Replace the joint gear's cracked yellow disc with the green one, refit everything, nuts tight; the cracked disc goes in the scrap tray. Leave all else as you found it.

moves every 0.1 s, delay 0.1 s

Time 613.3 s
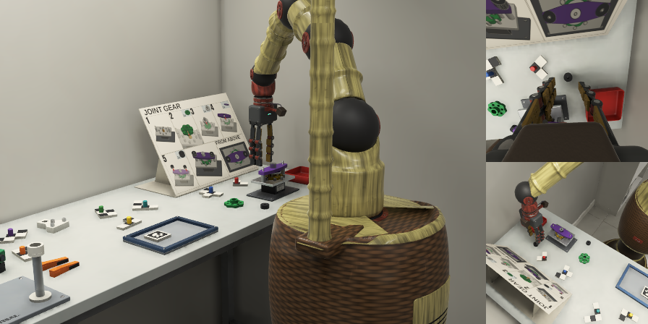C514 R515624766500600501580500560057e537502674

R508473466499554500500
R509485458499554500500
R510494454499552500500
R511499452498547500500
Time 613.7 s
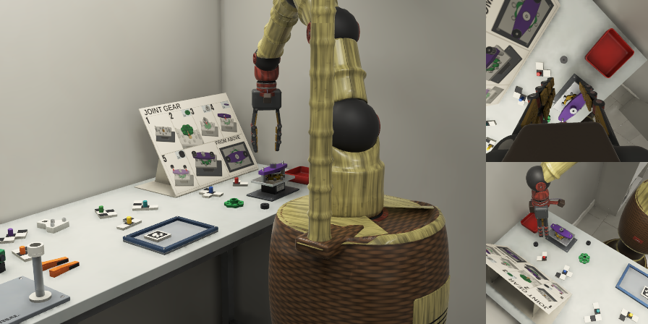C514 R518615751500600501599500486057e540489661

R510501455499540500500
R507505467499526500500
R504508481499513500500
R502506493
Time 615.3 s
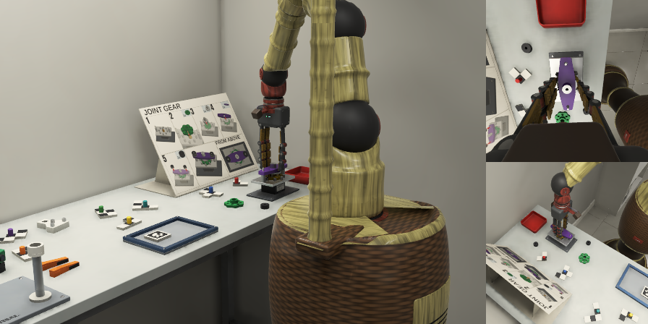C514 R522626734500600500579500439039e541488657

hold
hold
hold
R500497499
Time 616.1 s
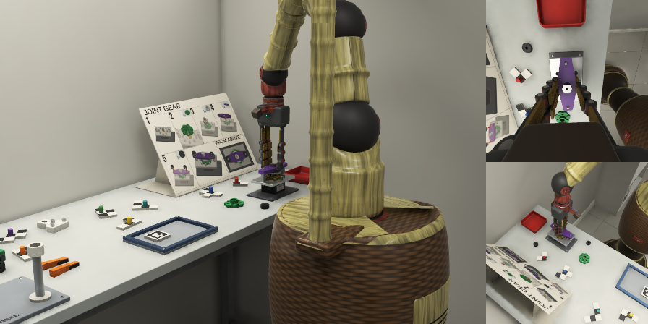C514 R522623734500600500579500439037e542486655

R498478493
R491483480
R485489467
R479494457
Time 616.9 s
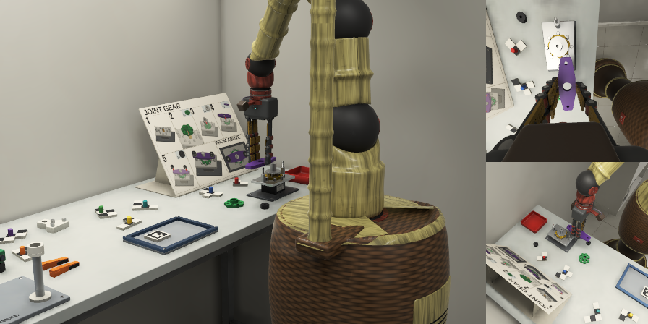C514 R509615709501600501579500439037e539475634

R476501449
R477509452
R479520457
R485535468
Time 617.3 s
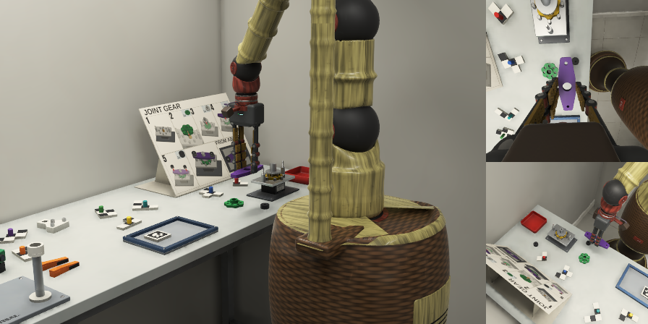C514 R499618689501600501579500439037e536473626

R491544481
R496543491
R499536496
R501526498
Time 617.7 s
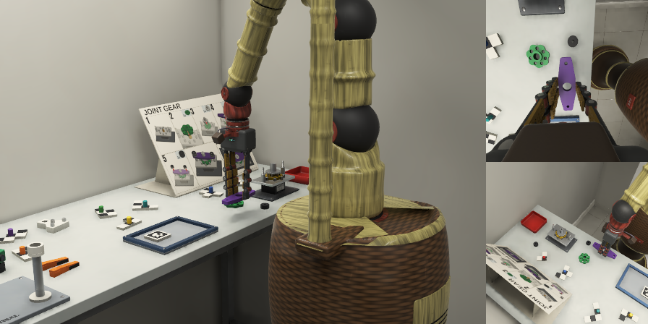C514 R495635681501600500579499439037e529481633

R502519498
R501512499
R501510500
R501505500
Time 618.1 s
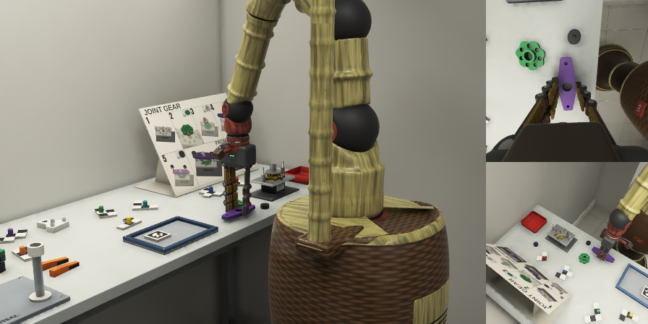C514 R495643681500600500579500439037e526485637

hold
hold
R501501500500499500511
hold
R500501499500500500500
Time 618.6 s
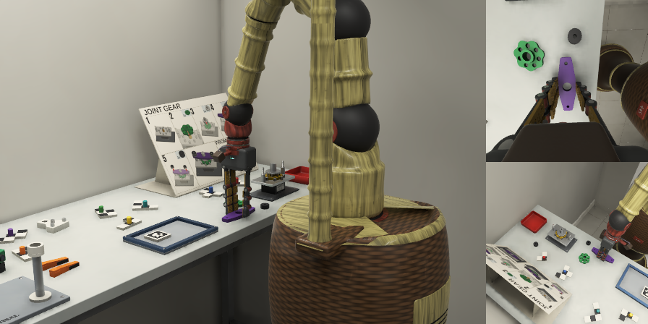C514 R495644681500600500580500440037e526485637

hold
hold
R501498500
hold
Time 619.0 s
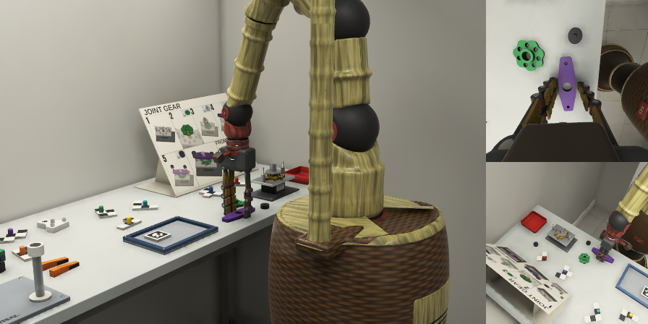C514 R495645681500600500580500439048e526485637

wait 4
R501499500
hold
hold
R501498500
hold
R501497500500500500488
R501490499
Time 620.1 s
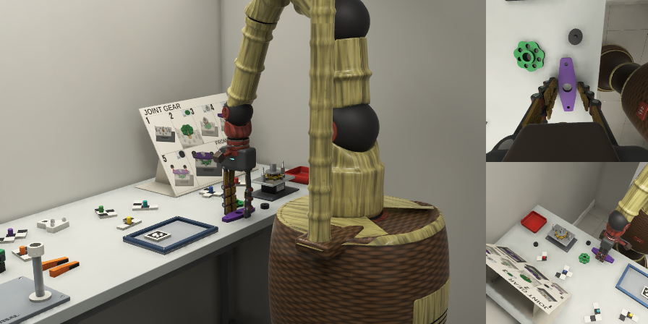C514 R495644681500600500580500439048e526485637

R501480499
R502468500
R503459502
R505452508500500500500
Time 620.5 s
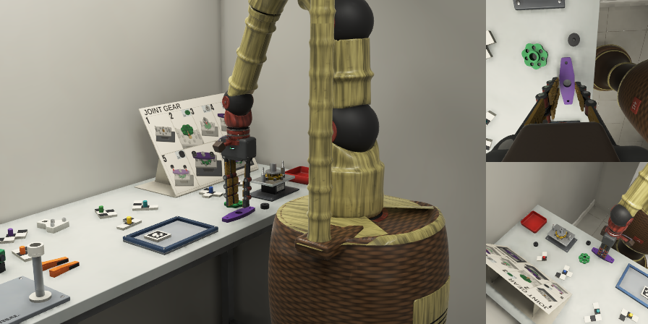C514 R496633682500600500579500439036e531478631

R508451515
R513460526
R518472536
R522486544
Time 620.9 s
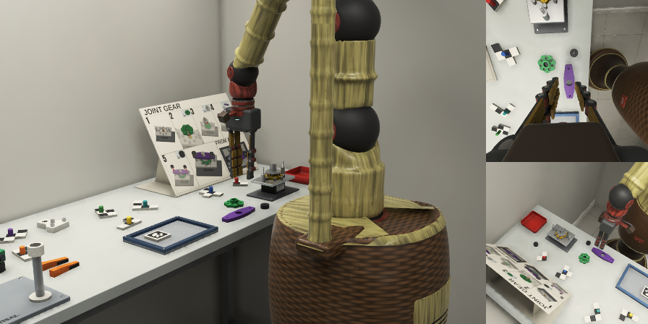C514 R501616692500600500579501439036e538473627

R524494548
R526499548
R526498548
R525499547
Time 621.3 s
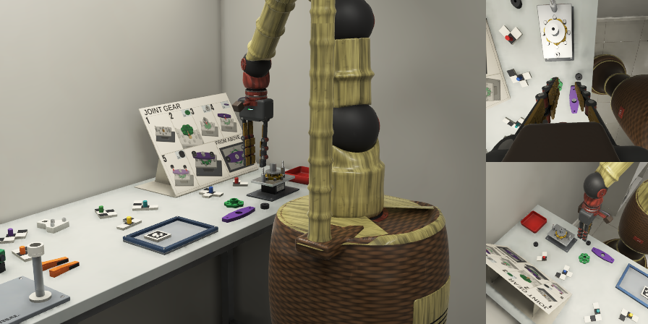C514 R509615710500600499579500439036e539476635

R524499546
R522500543
R520501538
R513504525
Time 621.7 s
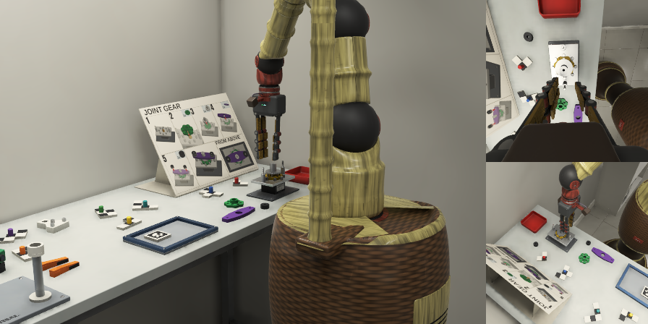C514 R520616731500600499579500439036e542482651

R507507512
R502506502
hold
R500498499
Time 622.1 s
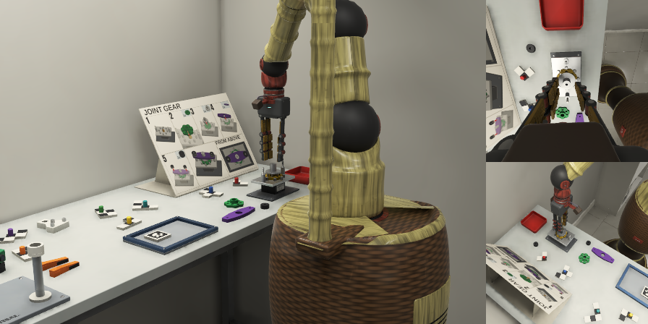C514 R522618735500600500579500439036e542485654

hold
R500500499
R500506499
R500512499500500500473
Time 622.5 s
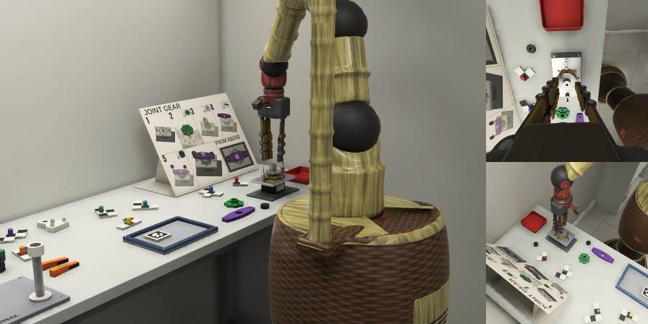C514 R522619735500600500579500439036e542485654

R500514499
R500512499
R500507498
hold
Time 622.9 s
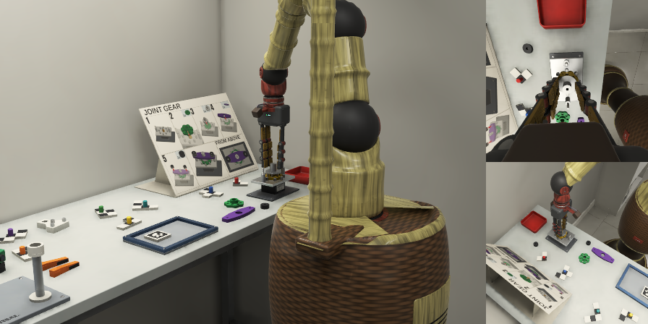C514 R522625735500600500579500439035e541488657

hold
R500498499
hold
hold
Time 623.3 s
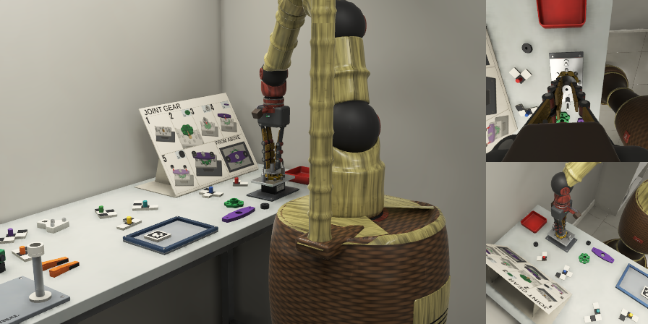C514 R522625735500600500579500439019e541488657

R500498499
R500496499
R500489499
R500482499
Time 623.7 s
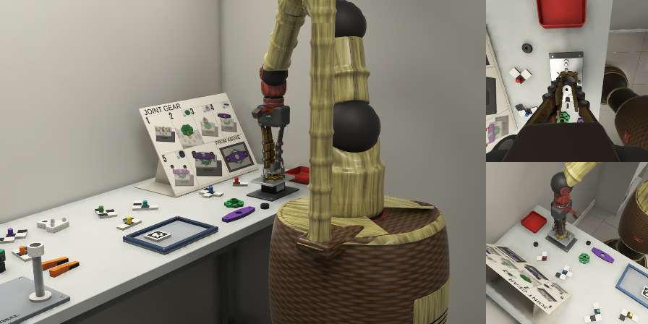C514 R522624735500600499579499439018e542487656

R500477499
R499476499
R494474500
R486475501
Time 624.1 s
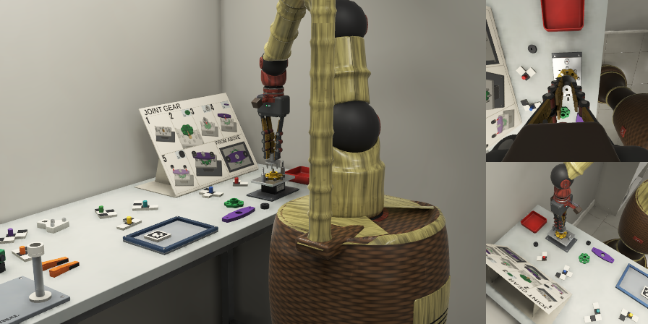C514 R521615735500600500579500439018e542483652

R469480503
R455489505
R448503505
R450515505
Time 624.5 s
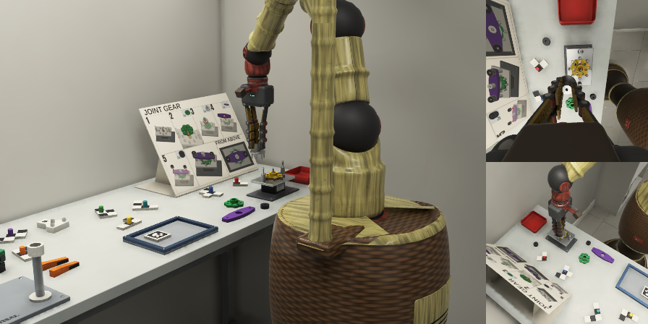C514 R504610737501600500579499439018e535485654

R463531504
R477542503
R489544500
R495537499
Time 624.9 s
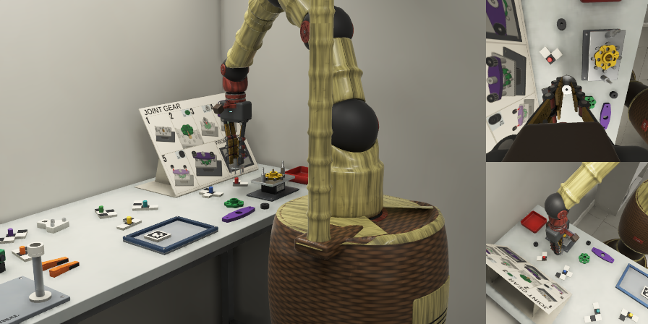C514 R492627739501600499579499439018e527495662

R499528498
R501520498
R501513499
R501510499
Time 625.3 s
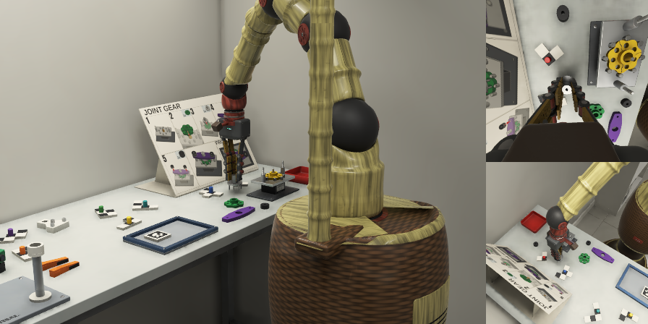C514 R492637739500600500579500439018e525500665

hold
hold
R500501499500500500511
hold
hold
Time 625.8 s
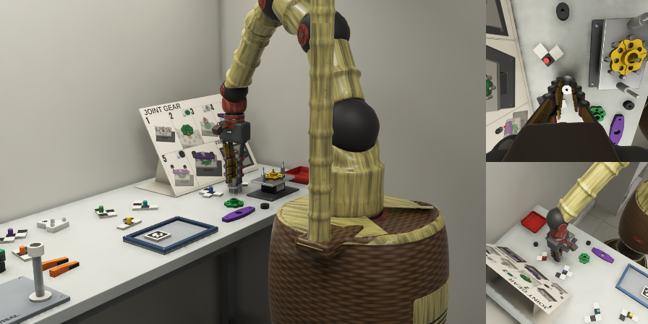C514 R492638739500600500579500439018e525501666

hold
hold
hold
R501497498
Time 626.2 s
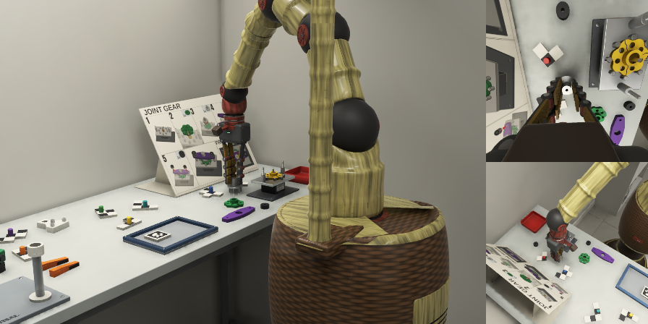C514 R492639739500600500579500439029e525501666

hold
hold
hold
hold
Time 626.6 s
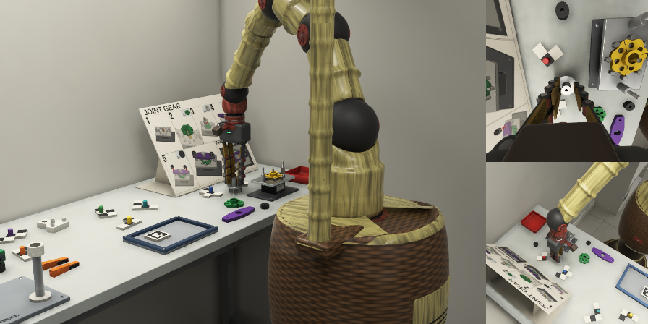C514 R492639739500600500579500439029e525501666

hold
hold
R500497498
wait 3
R500490498
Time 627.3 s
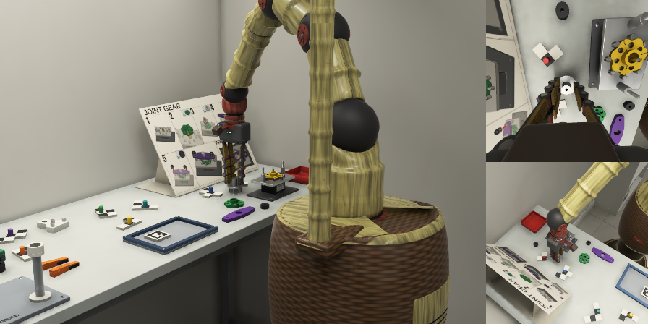C514 R492638739500600500579500439029e525501665

R500480498501500500513
R502467498
R506459497
R517456497
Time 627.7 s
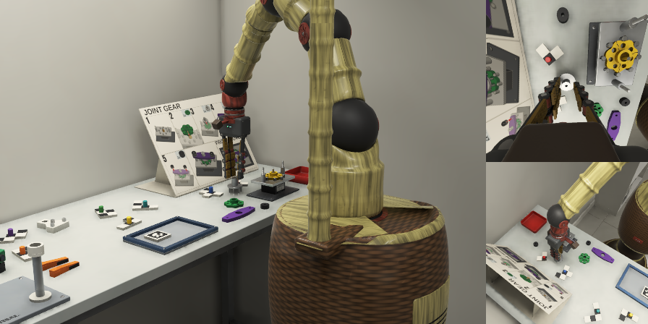C514 R492629739500600501579500439030e527494661

R530462494
R542475493
R549488492
R548498492
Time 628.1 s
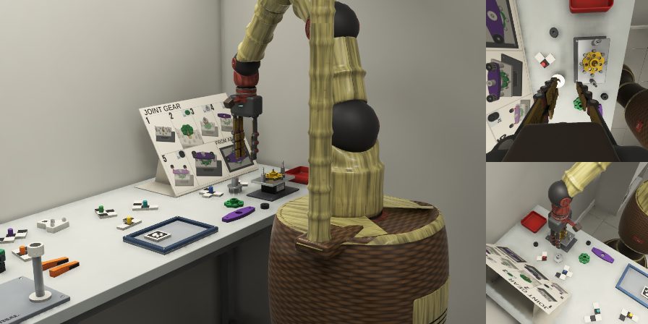C514 R506616737500600501579501439042e537486654

R541501493
R527505494
R514508496
R505506498
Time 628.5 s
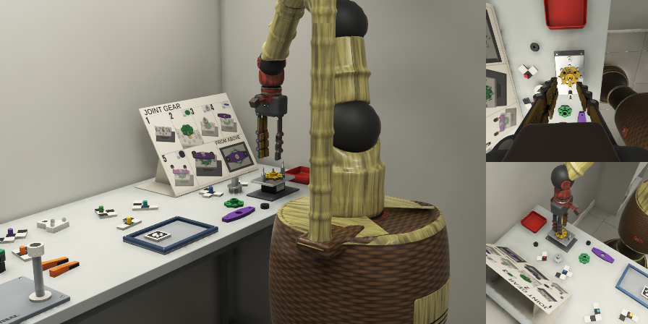C514 R521618735499600501579501439042e542485653

R501502499
hold
hold
R501503499
